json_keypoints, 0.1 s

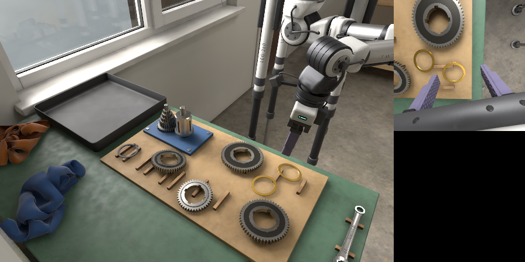R 678 122 99, 6 -13 -99, -99 -10 -5, 75. Camera 1232 205 545, -66 -43 -62, -53 85 -3
{"arm": {"points": [671.1, 138.1, 218.2, 725.6, 126.9, 101.8, 631.2, 117.5, 97.2]}}

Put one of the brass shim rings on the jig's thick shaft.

{"arm": {"points": [680.5, 156.1, 196.0, 735.1, 152.0, 79.1, 643.5, 127.1, 75.8]}}
